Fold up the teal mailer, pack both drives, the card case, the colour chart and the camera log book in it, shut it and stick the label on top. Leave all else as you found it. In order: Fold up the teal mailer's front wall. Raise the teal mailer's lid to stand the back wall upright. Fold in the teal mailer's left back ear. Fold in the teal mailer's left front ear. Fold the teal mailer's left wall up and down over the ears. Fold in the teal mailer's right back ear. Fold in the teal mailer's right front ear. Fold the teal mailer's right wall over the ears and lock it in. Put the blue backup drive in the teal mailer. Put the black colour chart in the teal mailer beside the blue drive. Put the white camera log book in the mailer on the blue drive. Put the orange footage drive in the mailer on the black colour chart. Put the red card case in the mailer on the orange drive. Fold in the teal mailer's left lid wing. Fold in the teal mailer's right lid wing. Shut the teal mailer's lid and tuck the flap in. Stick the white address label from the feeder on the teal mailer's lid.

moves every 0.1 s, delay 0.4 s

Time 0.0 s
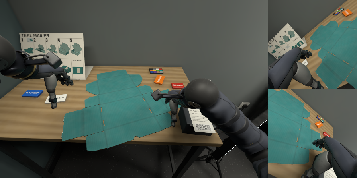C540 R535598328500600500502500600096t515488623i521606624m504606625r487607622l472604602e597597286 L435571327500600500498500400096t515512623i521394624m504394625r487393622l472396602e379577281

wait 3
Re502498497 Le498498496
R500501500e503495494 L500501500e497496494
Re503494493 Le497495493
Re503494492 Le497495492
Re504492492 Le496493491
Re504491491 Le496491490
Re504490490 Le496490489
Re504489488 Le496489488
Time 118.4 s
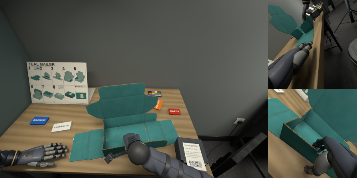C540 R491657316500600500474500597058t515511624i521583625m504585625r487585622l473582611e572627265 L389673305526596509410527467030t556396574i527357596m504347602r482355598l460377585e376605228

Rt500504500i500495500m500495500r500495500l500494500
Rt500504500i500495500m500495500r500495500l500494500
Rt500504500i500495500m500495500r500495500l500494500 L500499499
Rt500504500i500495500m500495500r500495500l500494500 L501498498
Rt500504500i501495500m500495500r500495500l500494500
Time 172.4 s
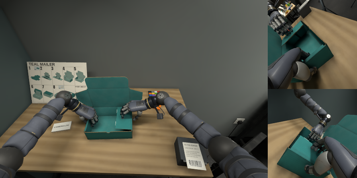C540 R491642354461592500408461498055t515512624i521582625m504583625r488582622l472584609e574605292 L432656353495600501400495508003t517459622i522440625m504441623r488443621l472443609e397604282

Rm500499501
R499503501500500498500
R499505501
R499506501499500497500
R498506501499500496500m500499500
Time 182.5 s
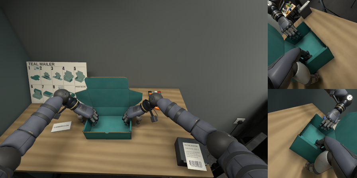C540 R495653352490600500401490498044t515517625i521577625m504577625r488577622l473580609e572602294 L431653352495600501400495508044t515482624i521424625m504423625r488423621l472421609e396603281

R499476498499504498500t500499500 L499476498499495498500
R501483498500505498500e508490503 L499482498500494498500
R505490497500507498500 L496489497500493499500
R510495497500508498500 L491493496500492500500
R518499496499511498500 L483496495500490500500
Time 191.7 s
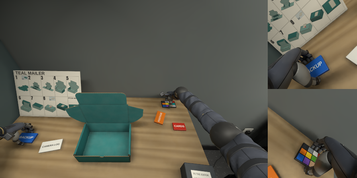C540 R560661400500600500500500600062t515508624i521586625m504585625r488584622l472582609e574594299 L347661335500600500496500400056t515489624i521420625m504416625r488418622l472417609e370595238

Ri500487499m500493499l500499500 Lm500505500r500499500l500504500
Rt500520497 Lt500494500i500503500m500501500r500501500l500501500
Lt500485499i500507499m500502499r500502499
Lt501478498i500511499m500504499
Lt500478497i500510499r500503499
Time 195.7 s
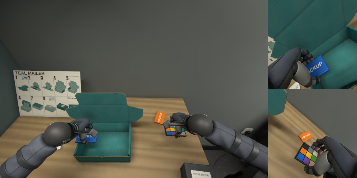C540 R548635330500600500500500600059t515512624i521585625m505585625r487584622l473582609e616598262 L444635323500600500500500400050t515489625i521423625m504423625r487423621l472427609e384612248

R487500494 L506524499
R486500494 L504523499
R486500495 L502519500
R486500495e491505508 L501517500
R487500496 L500516500
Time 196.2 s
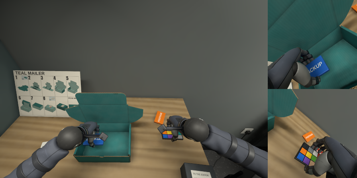C540 R543635326500600500500500600059t515512624i521585625m505585625r487584622l473582609e614600263 L450643323500600500500500400050t515489625i521423625m504423625r487423621l472427609e390617249

R488500496 L500517499
R489500496 L499516499
R490499497 L499514499
R492499498 L499511500
R494500499 L499509501
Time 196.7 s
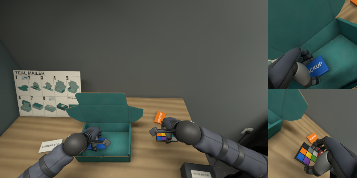C540 R535635324500600500500500600059t515512624i521585625m505585625r487584622l473582609e609604267 L451653323500600500500500400050t515489625i521423625m504423625r487423621l472427609e392619245

R496500499 L500506500
L500503499
hold
L500501500
hold
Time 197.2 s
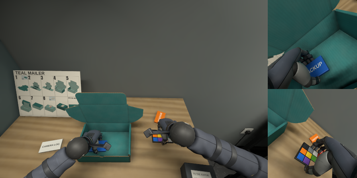C540 R531635323500600500500500600059t515512624i521585625m505585625r487584622l473582609e605606269 L451660323500600500500500400050t515489625i521423625m504423625r487423621l472427609e392620242

hold
Lt500489499i499505499m500503499r500501500
Lt500499500i500500501m500500501r500501500
Lt500502500i500499500m500499500r500498500l500498500
Lt500503500i500497500m500497500r500497500l500497500
Lt500503500i500496500m500496500r500496500l500495500
Lt500506500i500491500m500490500r500491500l500488500
Lt500507500i500485500m500485500r500488500l500483498
Lt500505500i500485499m500485499l500487498
Lt500502500i500492500m500488500
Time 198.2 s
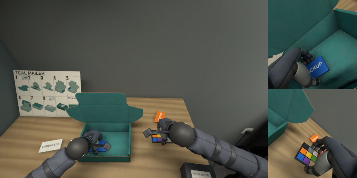C540 R531635322500600500500500600059t515512624i521585625m505585625r487584622l473582609e605606269 L451660323500600500500500400055t515492624i521421625m504421625r487421621l472424609e392620242

Li500501500m500493500
hold
L500500499m500499500
L500496499m500501500
L499491500i500501500m500502500
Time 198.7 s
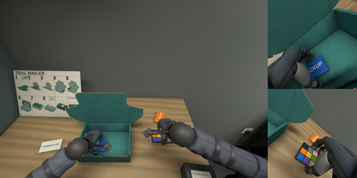C540 R531635322500600500500500600059t515512624i521585625m505585625r487584622l473582609e605606269 L451660323500600500500500400079t515498625i521405625m504404625r487408621l472407608e392620242

L498483500m500505500
L499475500m500505500e494493509
L499470501
L499469500
R498500500 L498471500
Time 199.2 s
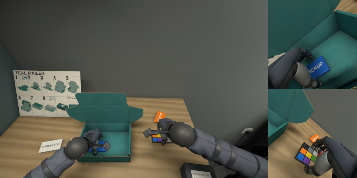C540 R531635322500600500500500600059t515512624i521585625m505585625r487584622l473582609e605606269 L450658323500600500500500400077t515498625i521408625m504404625r487408621l472407608e392620242

R494499500 L497475500
R486499500 L492480499
R478499501 L484486498
R471500500 L473490498500499500500
R465500499i499488499r501497499 L461493498500498500500
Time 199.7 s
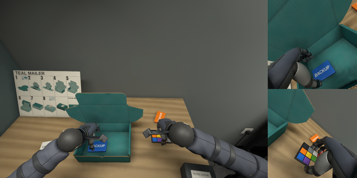C540 R530635322500600500500500600059t515512624i521585625m505585625r487584622l473582609e604607269 L449643323500600500500500400075t515498625i521409625m504408625r487408621l472407608e389617248

R461501499e464509519 L456494498500497500500
R458501499 L456495498500497500500
R456501500 L457497499500497500500
R455500501 L458499500500496500500
R456499501e457501514 L458501501500495500500
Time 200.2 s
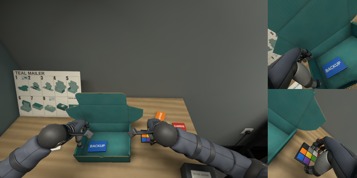C540 R516635322500600499500501600059t515512624i521585625m505585625r487584621l473582609e592611276 L436636322500600500502500400075t515498625i521409625m504408625r487408621l472407608e381609244

R458499499 L457503503500495500500
R463499499 L457505503500495500500
R468500500 L458506503500495500500
R475501500 L462507503500495501500
R482503499 L468508502500496501500e498493492
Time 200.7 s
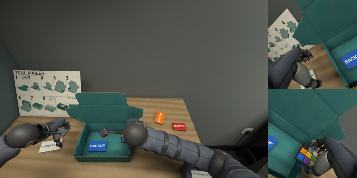C540 R492635323500600499500501600059t515512624i521585625m505585625r488583621l473582609e570614284 L413635322500600500510500400075t515498625i521409625m504408625r487408621l472407608e368592233

R487509499 L477509501500497500500
R489516499 L485510501
R492521500e496503496 L491514500
R494523500 L494519500
R497523501 L495522500
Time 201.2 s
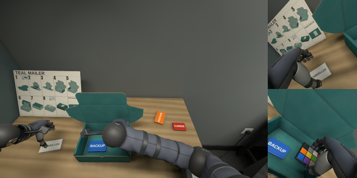C540 R478636322500600500500500600059t515512624i521585625m505585625r488583621l473582609e555614287 L393639323500600500518500402075t515498625i521409625m504408625r487408621l472407608e365585225

R499520500 L497523500
R500517501 L498518499
R500517501 L500510500
R500517500 L500504500
R500515500 L500501500
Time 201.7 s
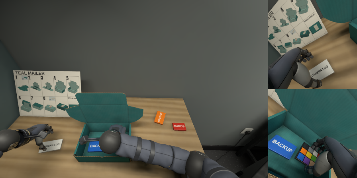C540 R474648322500600499500501600059t515512624i521585625m505585625r488583621l473582609e553616284 L388649324501600500518500402075t515498625i521409625m504408625r487408621l472407608e366587224

R501512500
R500510499e501501499
R500508499
R501506500
R501504499
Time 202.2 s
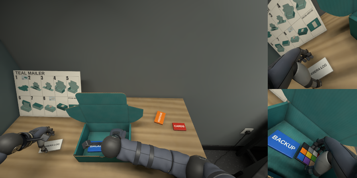C540 R474657323500600500500500600059t515512624i521585625m505585625r488583621l473582609e553619281 L388653324500600500518500402075t515498625i521409625m504408625r487408621l472407608e368590224

hold
hold
hold
R500501500t501511499i500494500m500497500r500499501
Rt500501500i500500501m500499500r500499500
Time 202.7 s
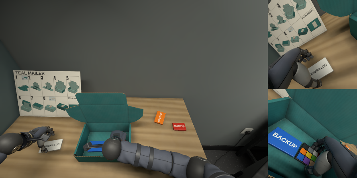C540 R474660323500600500500500600059t515512624i521585625m505586625r488583621l473582609e554619281 L388653324500600500518500402075t515498625i521409625m504408625r487408621l472407608e368590224

Rt500499500i500502500m500502500r500502500l500502500
Rt500497500i500503500m500503500r500503500l500503500
Rt500497500i500503500m500504500r500505500l500504500
Rt500491500i500507500m500507500r500509500l500510498
Ri500505500m500507500
R501500501t500495500m499507500r500504501
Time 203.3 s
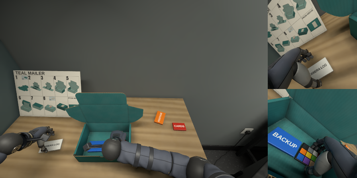C540 R474660323500600500500500600062t515510624i521587626m505587625r488584621l472583609e554619281 L388653324500600500518500402075t515498625i521409625m504408625r487408621l472407608e368590224

Ri500499500l500501500
hold
hold
hold
R500497501m500500501
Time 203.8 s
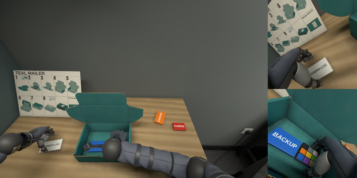C540 R474660323500600500500500600078t515501624i521593626m504595625r488593621l472594607e554620280 L388653324500600500518500402075t515498625i521409625m504408625r487408621l472407608e368590224

R500492501l500501500
R500483501m500497500
R501475500m500496500
R502470500
R502468500e498490511
R503470499
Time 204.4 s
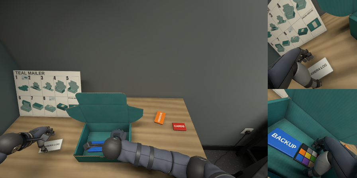C540 R474659323500600500500500600078t515501624i521592626m504596626r488593622l473594608e554619281 L388653324500600500518500402075t515498625i521409625m504408625r487408621l472407608e368590224

R503474500
R508481500
R515487500500499500500
R526491499500496500500
R538492499500494500500
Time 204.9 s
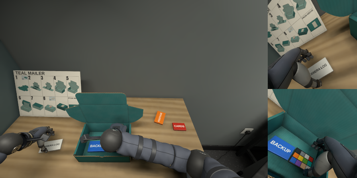C540 R475644323500600500500500600076t515501624i521592626m504593626r488593622l473593608e553615285 L388653324500600500518500402075t515498625i521409625m504408625r487408621l472407608e368590224

R545493500500493500500e548495497
R546496500500492500500
R543498502500491500500
R540500503499491499500
R538502506499490499500
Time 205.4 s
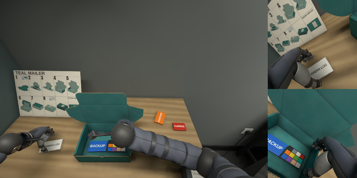C540 R486636323500600500495500600076t515501624i521592626m504593626r488593622l473593608e564614285 L388653324501600500518500402075t515498625i521409625m504408625r487408621l472407608e368590224

R539503510500488500500e547482484
R540503514500487500500
R539503517500486500500
R535504519500485501500
R532503521500485501500
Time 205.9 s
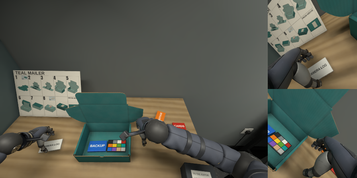C540 R509635324501600500478501598076t515501624i521592626m504593626r488593622l473593608e590609280 L388652324501600500518500402075t515498625i521409625m504408625r487408621l472407608e368590224

R527504521500486500500
R521506521500486500500
R515507522500486500500
R511508523500486500500 L500502500
R507509524500486500500 L500504500
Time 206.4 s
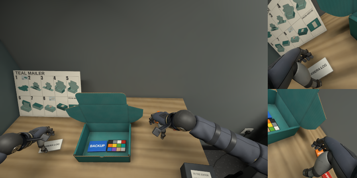C540 R528637333500600500453500588076t515501624i521592626m504593626r488593622l473593608e610598272 L388653324500600500518500402075t515498625i521409625m504408625r487408621l472407608e367590224

R505511526500485500500 L500506500
R505512528501484500500 L500507500
R505513529501484500500 L500509501
R505513528500484500500 L500509501
R505513527500485500500 L500509501
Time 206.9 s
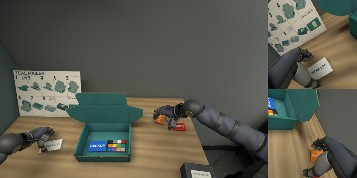C540 R536641346501600499431501573076t515501624i521592626m504593626r488593622l473593608e611593274 L388653324500600500518500402075t515498625i521409625m504408625r487408621l472407608e368591224

R504512525501487500500 L500510500
R503510521501489500500 L500509499
R502508516501491500500 L500506499
R502505511500494500500 L500504500
R501502507500496500500 L500503500
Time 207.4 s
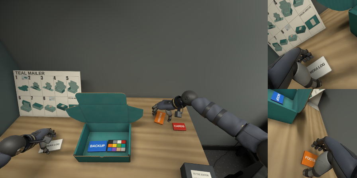C540 R539648361500600499413501550076t515501624i521592626m504593626r488593622l473593608e602594284 L388658324500600500518500402075t515498625i521409625m504408625r487408621l472407608e369594224

hold
L500501499m500500501
hold
Lm500500501
R500502500 Lt500496500i500505500m500505500r500505500l500509502
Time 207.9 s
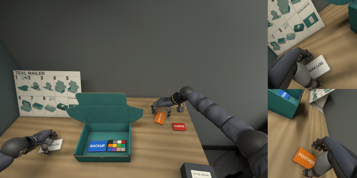C540 R540652369500600499407500537076t515501624i521592626m504593626r488593622l473593608e593594291 L388661324500600500518500402074t515498625i521409625m504409625r487408621l472407608e370596224

R500503500
R500506500 Lt500496500i500505500r500505500l500508501
R500508500 Lt500496500i500505500m500505500r500505500l500504500
R499510501 Lt500496500i500505500m500505500r500505500l500504500
R499511501 Lt500496500i500505500m500505500r500505500l500504500
R499511501 Lt500495500i500505500m500505500r500505500l500504500
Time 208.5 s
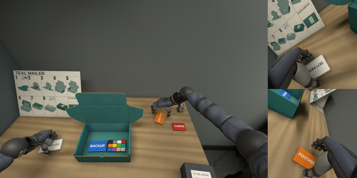C540 R540653369500600500407500536076t515501624i521592626m504593626r488593622l473593608e592594291 L388661324500600500518500402069t515496625i521412625m504411625r487412621l472414609e370596224

R500511500 Li500505500m500505500r500505500l500504500
R500509500 Lt500495500i500505500m500505500r500505500l500504500
R499507500 Lt500501500i500501500m500505500r500505500l500504500
R499504500 Lm500505500r500499500l500504500
Lt500496500i500502500m500499500r501500500l500499500
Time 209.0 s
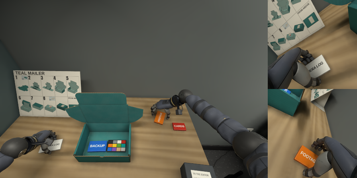C540 R540658369500600500407500536076t515501624i521592626m504593626r488593622l473593608e590596291 L388661324500600500518500402059t515492624i521419625m504416625r487419621l472421609e370596224

Lt500486499i500505499m500499500r500501500
Lt501479498i500510499m500502500
Lt501478497i500511498m500505499r500503500
Li500513499m500508499l500501500
Lt500479497r500504499l500502500
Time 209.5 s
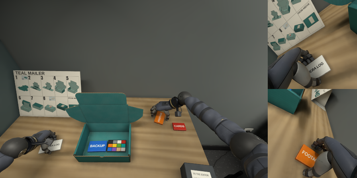C540 R540661369500600500407500536076t515501624i521592626m504593626r488593622l473593608e589597291 L388661324500600500518500402056t515493624i521420625m504422625r487422622l472426609e370596224

hold
Li500513498
Rt500505500i500496500m500495500r500495500l500495501 L500500500
L500499500
Rt500505500i500496500r500495500l500494501 L500496500
Rt500504500i500496500m500495500r500495500l499499499 L500492500
Rt500504500i500496500m500495500r500495500l499501499 L500488500
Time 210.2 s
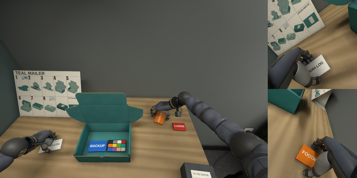C540 R540661369500600500407500536076t515501624i521592626m504593626r488593622l473593608e589597291 L388661324500600500518500402052t516489624i521421625m504421625r487423621l472426609e370596224

Rt500504500i500496500m500495500r500495500l499503498 L501485500
Rt500504500i500496500m500495500r500495500l499503498 L502482500500501500500
Rt500504500i500496500m500495500r500495500l499504498 L504479500
Rt500504500i500495500m500495500r500495500l499508498 L505476500500502500500
Rt500499500i500495500m500495500r500495500 L506476500500503500500
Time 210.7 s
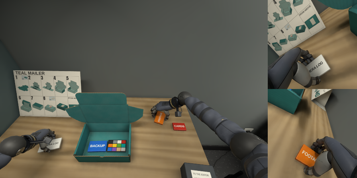C540 R540661369500600500407500536062t515509624i521585626m504586625r488584622l474582611e589597291 L388657324500600500518500402052t515489624i521421625m504421625r487424621l472426609e369594224

Rt500499500i500495500m500495500r500501500 L507479500e493485504
Ri500500499m500495500r500501500e502497501 L509483500499502500500
Ri500501500m500495500 L512485500499503500500
Rt500506500i500497500m500499500r500499500 L516485500500503500500
Rt501514499i500493499m500498499 L520487499500503500500
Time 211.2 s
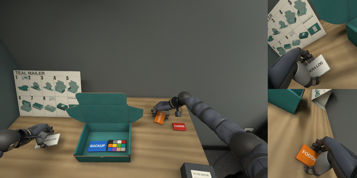C540 R540661369500600500407500536054t515510624i521580626m504580625r488578622l473589609e589597291 L390646324500600500515500401052t515489624i521421625m504421625r487424621l472426609e366587224

Rt501522497i500489498m500496498r500497499 L524488498500503500500
R500499500t501522497m500495499l500499500 L527490498500503500500
R500496500i499488499m500493499r500497500 L529492498500503500500
R500491499500501500500r500498500 L529494499500503500500
R500487498500502500500l500499500 L530496500500503499500
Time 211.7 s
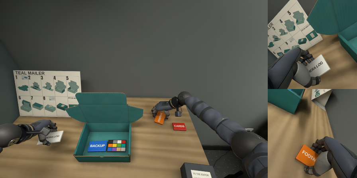C540 R540661369500600500407500536052t515511624i521578625m504578625r488579622l473590609e589597291 L398638323500600500510500401052t515489624i521421625m504421626r487424621l472426609e364583227

R500485498500502500500i500488498r500497500l500498501 L533498500500503499500
R499485498500502500500 L538500499500502500500
R499486496500503500500 L541500500500502500500
R500487494500505500500t500521497l500501500 L543499501500502500500
R500488490500508500500 L542499501500502500500
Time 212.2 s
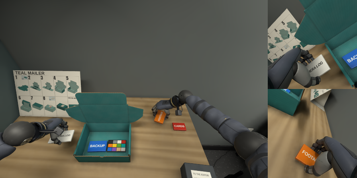C540 R540657368500600500408500538051t516512624i521578626m503578625r488578622l473588609e591596290 L414635323500600500505500400052t515489624i521421625m504421626r487424621l472426609e366587233

R501488486500511500500 L540500500500502500500
R500488481500513500500 L534501500
R499488478500515500500 L528501499500501500500t499478497i499513498m501508498r501501501
R498488476500517500500 L521504499
R498488475500518500500 L515509500
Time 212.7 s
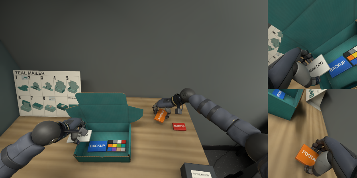C540 R540650365501600500412501547051t516512624i521578625m503578625r488577622l473588610e598594287 L436635323500600500501500400052t515489624i521421625m504421626r487424621l472426609e377604244

R498489476499517501500 L510516500
R498490478499516501500e512497488 L508521500t501478497r500502500
R498492480500515500500 L506521500
R498494480500515500500 L502519500
R496494480499515500500 L500517499
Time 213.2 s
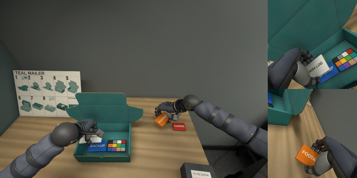C540 R539644353501600500430500571051t516512624i521578625m503578625r488577622l473588610e609592278 L448638323500600499500499400052t514489624i521421625m504421625r488424622l472426609e387614251

R495494479499515500500 L500515498t502478497r500502500
R493494478500515500500 L500513499
R493494478500516500500 L500513499
R493494479499516500500 L501512500
R493494479499515500500 L501511499501500500500
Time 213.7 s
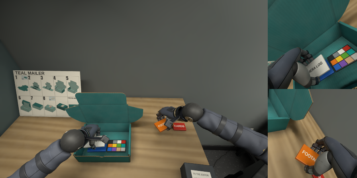C540 R538640342500600500453500588051t515512624i521578625m503578625r488577622l473588610e613593272 L450648323500600499500499400052t514489624i521421625m504421625r488425622l472426609e389617248

R492495480500514499500 L500510499
R492495482500513499500 L500508499
R493496484500512500500t499521497l500502499 L500506500
R494498486499510500500 L500506500
R495498490499507500500 Lt501478496i500511498m500507499r500504499l500502500
